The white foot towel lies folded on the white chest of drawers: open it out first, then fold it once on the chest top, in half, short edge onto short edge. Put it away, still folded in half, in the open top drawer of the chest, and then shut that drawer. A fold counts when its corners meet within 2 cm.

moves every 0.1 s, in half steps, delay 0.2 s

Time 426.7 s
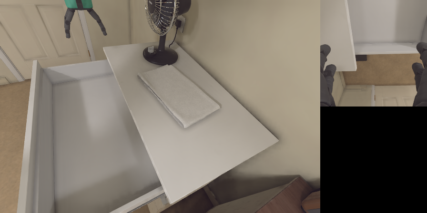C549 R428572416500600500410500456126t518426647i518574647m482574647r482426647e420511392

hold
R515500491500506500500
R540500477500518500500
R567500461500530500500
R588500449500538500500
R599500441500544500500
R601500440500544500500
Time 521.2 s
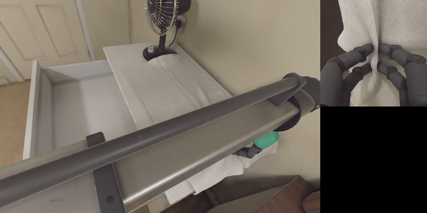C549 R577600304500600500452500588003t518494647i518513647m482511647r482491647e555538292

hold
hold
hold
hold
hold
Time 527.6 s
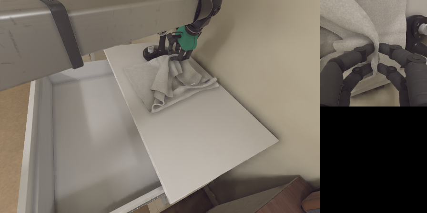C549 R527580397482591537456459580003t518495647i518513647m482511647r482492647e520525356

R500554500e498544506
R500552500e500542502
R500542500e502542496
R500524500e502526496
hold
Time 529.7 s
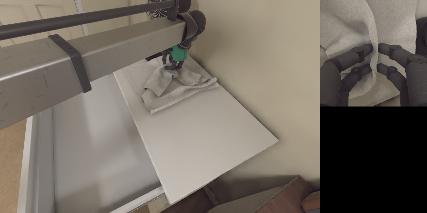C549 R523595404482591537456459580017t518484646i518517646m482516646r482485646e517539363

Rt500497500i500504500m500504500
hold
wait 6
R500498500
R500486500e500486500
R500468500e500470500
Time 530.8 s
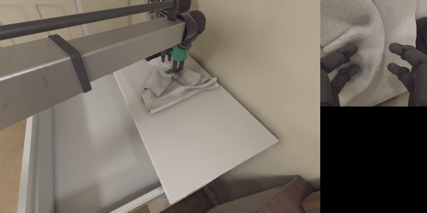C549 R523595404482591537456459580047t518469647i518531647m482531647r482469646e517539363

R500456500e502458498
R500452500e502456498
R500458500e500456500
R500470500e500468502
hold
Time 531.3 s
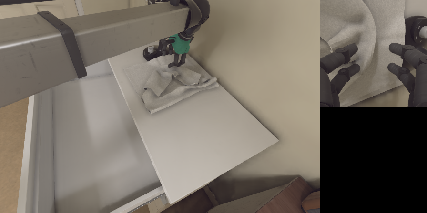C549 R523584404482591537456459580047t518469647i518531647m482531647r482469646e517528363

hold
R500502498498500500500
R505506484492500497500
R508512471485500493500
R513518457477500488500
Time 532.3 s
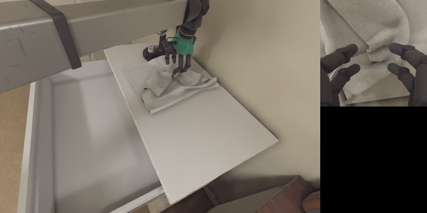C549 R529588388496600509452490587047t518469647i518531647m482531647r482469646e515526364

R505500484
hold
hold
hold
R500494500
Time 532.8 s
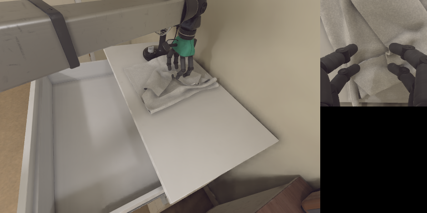C549 R530588383500600500452500588047t518469647i518531647m482531647r482469646e513526364

R500482500e500482502
R500468500e500468502
R500454500e500460502
R500444500e500456502
R500444500e500456502
R500444500e500458502
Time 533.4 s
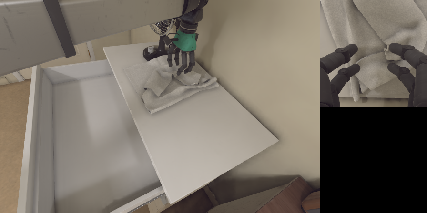C549 R530580383500600500452500588047t518469647i518531647m482531647r482469646e513518364

R500446500e500458502
R500452500e500458502
R500468500e500468502
hold
hold
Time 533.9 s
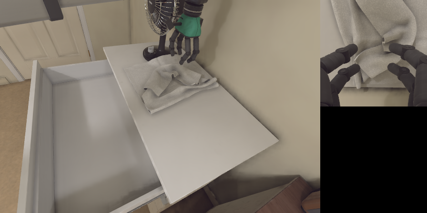C549 R530568383500600500452500588047t518469647i518531647m482531647r482469646e513506364

hold
hold
hold
R501500516t500491500i500509500m500509500r500492500
R502500530t500483500i500517500m500517500r500483500
R503502536t500477500i500524500m500524500r500476500
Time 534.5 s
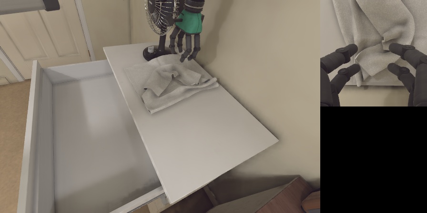C549 R530568384500600500452500588047t518468647i518531647m482531647r482468646e513506366

R501500534t500474500i500526500m500527500r500473500
R500500522t500474500i500527500m500527500r500473500
Rt500484500i500519499m500519499
Ri500510499r500490499
Rt500496500
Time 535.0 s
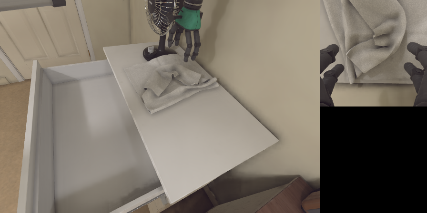C549 R530568391500600500452500588122t518431647i518569647m482569648r482431647e514506372

Rt500498500r500499500
hold
R500502500
R500510500e500510500
R500524500e500524500
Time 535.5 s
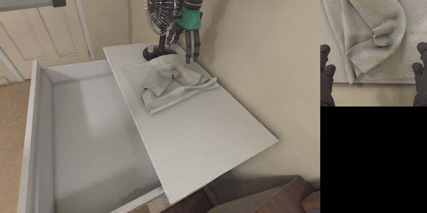C549 R530568391500600500452500588126t518426647i518574646m482574647r482426646e514506372

R500538500e500536500
R500550500e500542500
R500558500e500544500
R500554500e500542500
R500556500e500542502
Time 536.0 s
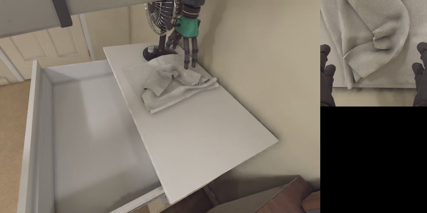C549 R530576391500600500452500588126t518426647i518574646m482574647r482426646e514516372

R500556500e500542500
R500556500e500542500
R500556500e500542500
R500556500e500542502
R500554500e500542502
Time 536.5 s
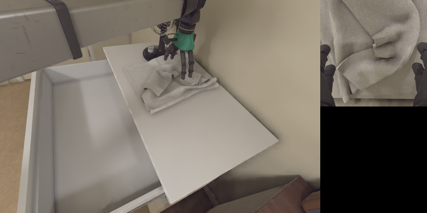C549 R530589391500600500452500588126t518426647i518574646m482574647r482426646e514529372

R500546500e500542502
R500534500e500534502
hold
hold
hold
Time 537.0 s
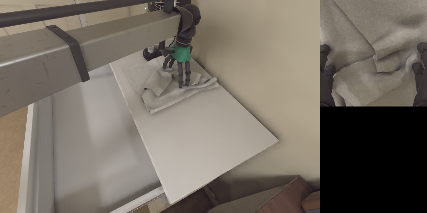C549 R530600391500600500452500588126t518426647i518574646m482574647r482426646e514538372

hold
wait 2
R500502500
hold
R500504500
R500506500
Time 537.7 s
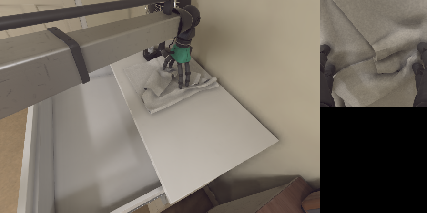C549 R530600391500600500452500588126t518426647i518574646m482574647r482426646e514538372

R500508500
R500508500
R500510500
R500510500
R500510500
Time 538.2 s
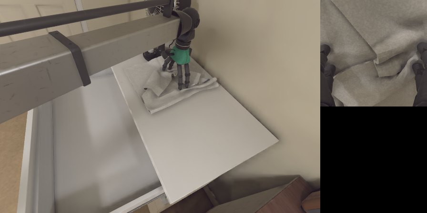C549 R530602391500600500452500588126t518426647i518574646m482574647r482426646e514540372

R500508500
R500508500
R500510500
R500502500500500500500r500501500e500500500
Rm500498501
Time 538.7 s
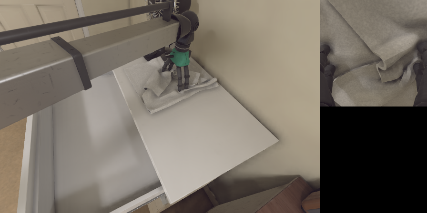C549 R530604391500600501452499588126t518426647i518575646m482575646r482425646e514543372

Ri500499501
Rt500501499
Ri500498501m500497501r500502501
hold
R500500500
R499500486498502500500
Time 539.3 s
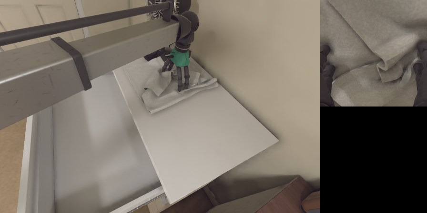C549 R530604391500600501452499588126t518426646i518574647m482575646r482425646e514542371

R498500468r500502501
R498500446498506500500t500500501m500496502
R498500428498510500500
R498500420498512500500
R498500420496514500500
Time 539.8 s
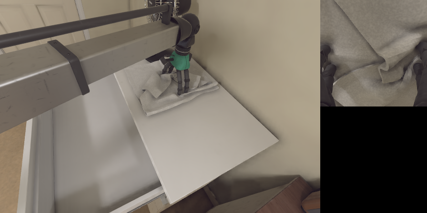C549 R530604380500600501456499590126t518426647i518575646m482575646r482427647e513542361

R498502420496522500500t500499500i500497501
R502500418498530500500m500495502
R504500428498538500500
R504502442498546500500r500499500
R506502452498550500500
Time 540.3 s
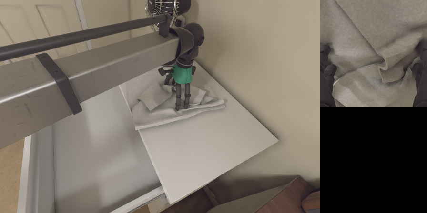C549 R530604360500600501479499598126t518426647i518574647m482575646r482427647e512542342

R505502460498550500500
R505500466498550500500m500495502
R504500468498550500500t500500499
R504502468498552500500i500498500m500494502
R504502470498552502500t500501500
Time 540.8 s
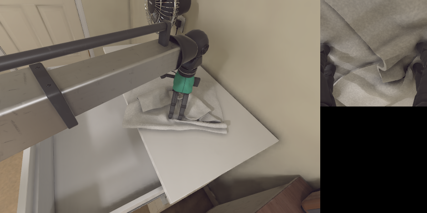C549 R531604349500600501525499597126t518425647i518574647m482574647r482426647e512542332

R506500470498550502500
R506500472498552500500
R504500472498552500500m500496501r500500499
R504502474498550502500
R504502476498552502500i500500501m500497501
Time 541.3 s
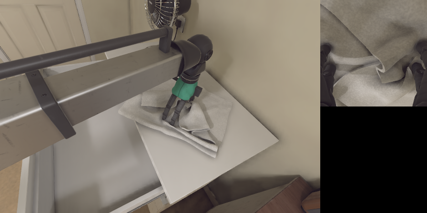C549 R532604342501600501566499575126t518426646i518572646m482573647r482426647e513542325

R504500480498552502500
R503500484498542502500i500501500m500497501r500499500
R503502488498530502500
R500502494498518500500
hold
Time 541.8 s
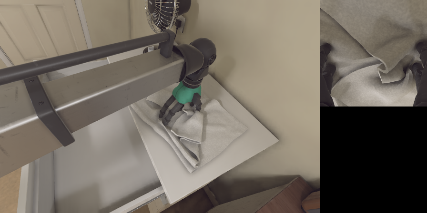C549 R533604337500600500590500543126t518426646i518574647m482573647r482426646e513542321

R500500498500502502500
hold
Rm500497501
Rm500497501
R502494500m500497502e504492502
R502482500i500500501e504480502
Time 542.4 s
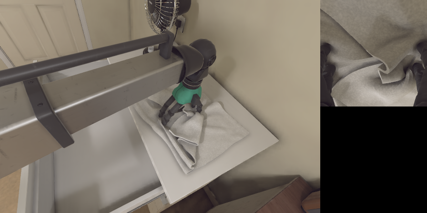C549 R533604337501600500591499541126t518426646i518574646m482574646r482426646e513542321

R500468500m500498502r500500501e504468502
R500456500m500499501e502460500
R500446500i500499500m500501499r500501500e502456500
R500444500m500502499e500456500
R500444500e500458500
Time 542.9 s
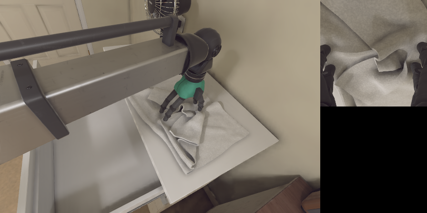C549 R533595337500600500591500540126t518426647i518574647m482572648r482426647e513533321

R500446500m500502499e500458500
R500444500e500458500
R500444500e500458500
R500444500e500458500
R500444500e500458500
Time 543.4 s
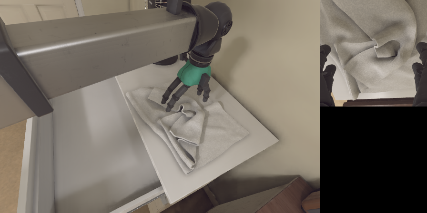C549 R533582337500600499592500540126t518426647i518573647m482574647r482426646e514521321

R500444500e500458500
R500444500e500458500
R500448500e500458500
R500458500e500458500
R500474500e500474500
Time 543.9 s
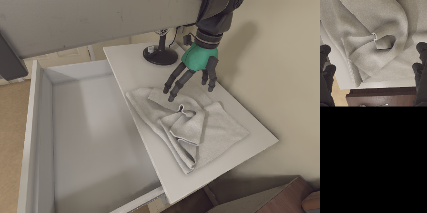C549 R533570337500600499592500540126t518426647i518573647m482574647r482426646e514508321

R500492500
hold
hold
hold
R497500492500478500500t500503500i500498500m500497500r500503500
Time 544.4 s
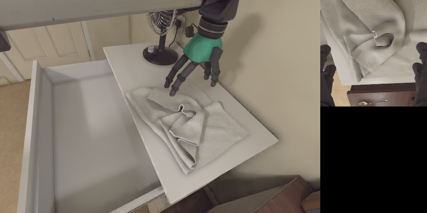C549 R533567337500600500592500540126t518426647i518573647m482574647r482426646e514505321

R495500484500452500500t500511500i500490500m500489500r500511500
R494498477500430500500t500512500i500489500m500488500r500512500
R492500473500414500500t500510500i500490499m500489500r500511500
R490500469500406502500t500506500i500490499m500489500r500511500
R490500469500404502500t500505500i500490500m500489500r500512500
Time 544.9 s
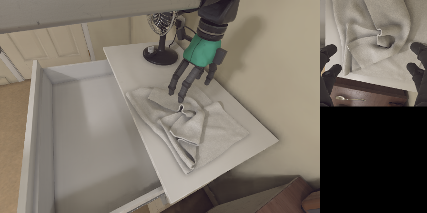C549 R531567332500600500560500580107t518439647i518562647m482561647r482439647e512505317

R492500469500404500500t500505500i500489500m500489500r500512500
R490500469500404500500t500506500i500488500m500489500r500512500
R490500471500404500500t500507500i500489500m500489500r500512500
R492500471500404500500t500508500i500488500m500489500r500512500
R492500469498404500500t500509500i500488500m500489500r500512500
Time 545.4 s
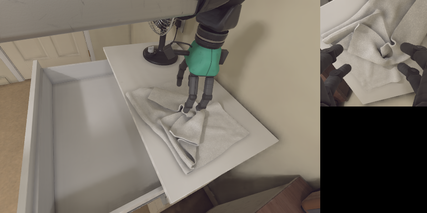C549 R529567324500600500472500596081t518448647i518545647m482545647r482457647e509505308

R490500471498408500500t500509500i500488500m500489500r500505500
R492500477500428502500t500509500i500495500m500495500r500505500
R495500484500450502500t500511500i500495500m500495500r500504500
R499500492500474500500t500501499m500497499r500502499
Rt500504499i500491498m500490498r500509498
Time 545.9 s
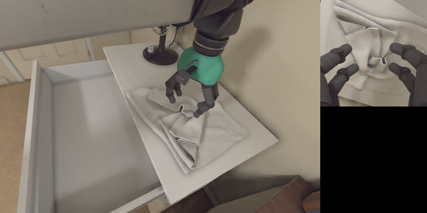C549 R527567317500600499414500552053t518463647i518532647m482533647r482468647e507505302

Rt500504500i500499500m500499500r500501500
Ri500501500
R500500504t500505500i500500501m500500501r500500501
R504500526500506500500t500505500
R507500545500510500500t500503499i500495499m500494499r500505499
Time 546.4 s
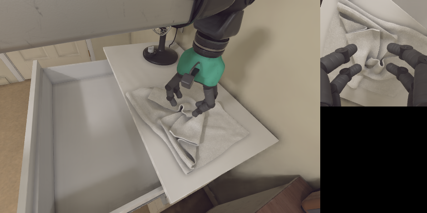C549 R527567317500600500413500549044t518469647i518529647m482529647r482471647e507505302

R505500535t500502500i500499500m500499500r500501500
Rt500501500
hold
hold
hold
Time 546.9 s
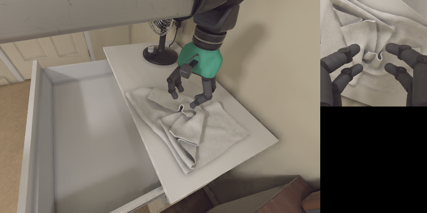C549 R528567323500600499415500553038t518473646i518526647m482526647r482473646e508505308

R500506500e500506500
R500518500e500518500
R500534500e500532500
R500546500e500542500
R500554500e500544500
R500556500e500542500
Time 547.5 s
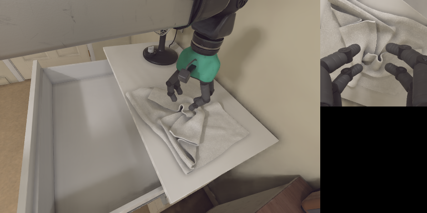C549 R528572323500600500415500553038t518473646i518526647m482526647r482473647e508512308

R500556500e500542500
R500556500e500542500
R500558500e500542500
R500554500e500542500
R500556500e500542500
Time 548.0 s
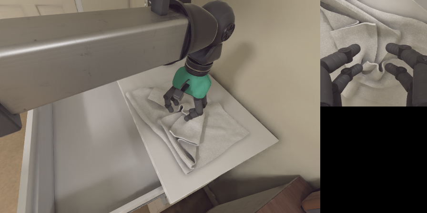C549 R528584323500600500415500553038t518473646i518526647m482526647r482473647e508524308

R500556500e500542500
R500556500e500542500
R500552500e500542500
R500544500e500542500
R500528500e500528500
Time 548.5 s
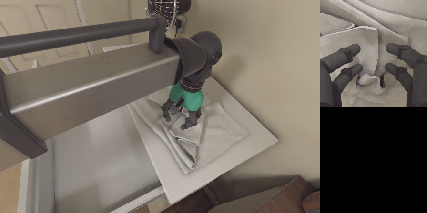C549 R528597323500600500415500553038t518473646i518526647m482526647r482473647e508537308

hold
hold
hold
hold
Rt500504500i500495500m500495500r500505500
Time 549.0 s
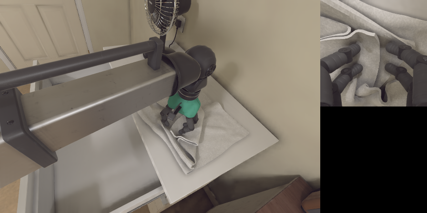C549 R528602323500600499415500553038t518473646i518526647m482526647r482473647e508540308

hold
Rt500504500i500495500m500495500r500505500
Rt500504500i500495500m500495500r500505500
Rt500504500i500495500m500495500r500505500
Rt500504500i500495500m500495500r500505500
Rt500504500i500495500m500495500r500505500
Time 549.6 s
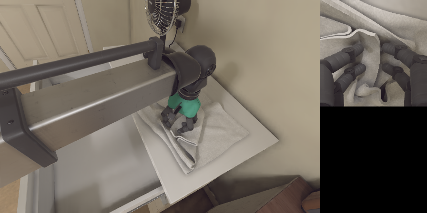C549 R528602323500600499415500553024t518479646i518519647m482519647r482480647e508540308

Rt500504500i500495500m500495500r500505500
Rt500504500i500495500m500494500r500505500
Rt500504500i500494500m500494500r500505500
Rt500504500i500494500m500494500r500505500
Rt500504500i500494500m500494500r500505500
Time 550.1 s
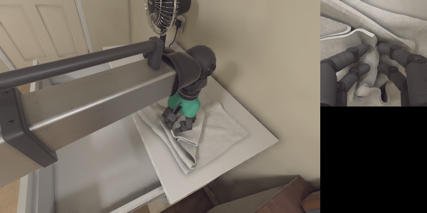C549 R528602323500600500415500553011t518485646i518512647m482511647r482487647e508540308

Rt500504501i500494500m500494500r500505500
Rt500504501i500494500m500494500r500506500
Rt500505500i500494500m500493500r500506500
Rt500507499i500493499m500494499r500507499
Rt500508499r500507499
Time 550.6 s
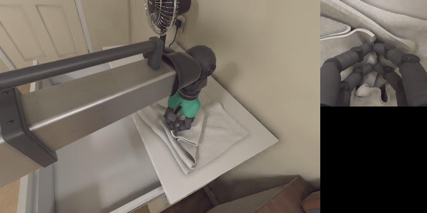C549 R528602323500600500415500553000t518490648i518506648m482505648r482493648e508540308

Rt500504498i500493497m500494497r500505498
Rt500508496i500487494m500489495r500511495
R500498500t500512494i500481491m500484492r500517492
R500488500t500513494i500480490m500482491r500519491e500488500
R500472500e500472500
R500458500e500462500
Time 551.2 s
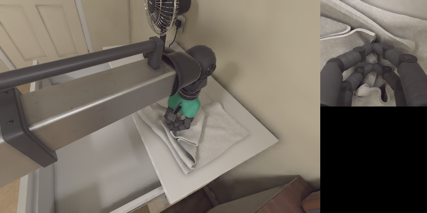C549 R528601323500600499415500553000t518494647i518503648m482504648r482494648e508539308

R500454500e500456500
R500460500e500460500
R500476500e500476500
hold
Rt500503499i500497497m500497497r500505497
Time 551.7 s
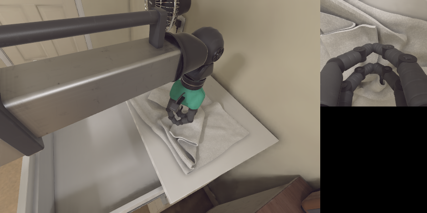C549 R527591323500600500415500553000t518494647i518504648m482505648r482494648e508529308

hold
Rt500504499i500495497m500495497r500506497
Rt500509496i500488494m500488494r500512494
Rm500487494
Rt500507497i500489495m500489495r500511495
Rt500508496i500487494m500488494r500512494
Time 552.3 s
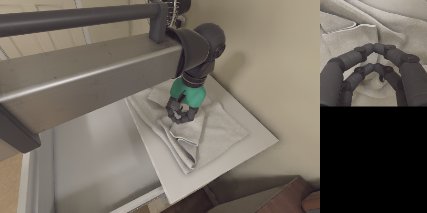C549 R528591323500600500415500553000t518495647i518506647m482506647r482495647e508529308

hold
hold
Rt500508496i500486493m500487494r500513494
Rt500509496m500486494
Rm500486493
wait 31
R502500498t500508496i500487493m500487494
R504500496t500499499i500497497m500497497r500503497
Rt500485500i500513499m500513499r500486499
Rt500476501i500523500m500523500r500477500
Rt500479501i500522501m500522501r500478501
hold
hold
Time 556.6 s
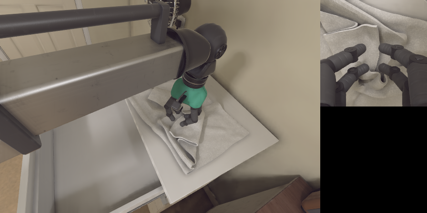C549 R528591323500600500415500553035t518474647i518524647m482524647r482476647e508529308

Rt500499499
hold
R502510500e500510500
R502526500e500526500
R500542500e500538500
R500548500e498544500
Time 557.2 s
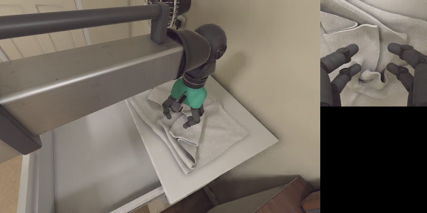C549 R528592323500600499415500553044t518470646i518529647m482529647r482471647e509532308

R500544500e500544500
R500532500e500532500
R500514500e500514500
hold
R500500500r500499500
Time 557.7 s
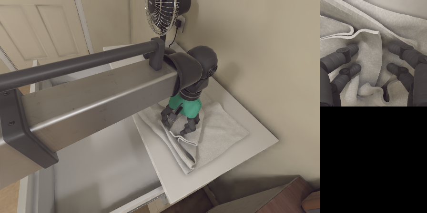C549 R528602323500600499415500553043t518470646i518529647m482530647r482471647e508541308

Rt500500501
hold
Rt500503501i500495500m500495500r500504500
Rt500505500i500494500m500494500r500505500
Rt500506500i500494500m500494500r500505500
Rt500506500i500494500m500494500r500505500
Rt500506500i500494500m500494500r500505500
